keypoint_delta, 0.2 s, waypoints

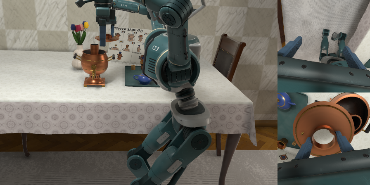R -186 373 1912, 1 100 1, -85 1 -52, 62. L -125 236 1122, 0 100 0, -10 0 100, 110. Base. Camera 1466, 2 37 93, 100 -5 0

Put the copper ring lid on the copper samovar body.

R468497478492500495504500506 L500500500501500499501500499 B500500500
